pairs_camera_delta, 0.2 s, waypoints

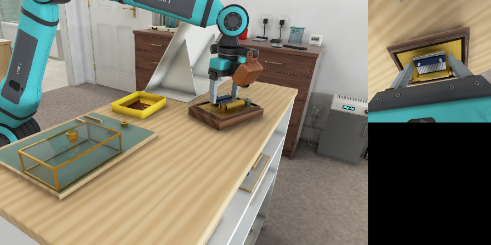R 125 -82 830, -5 91 42, 79 -22 57, 86. Camera 334, 5 -90 -42

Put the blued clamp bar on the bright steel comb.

position x=+0 y=+0 z=+0 rotation rx=+0.3 ry=-0.6 rz=-0.4 grip=-1
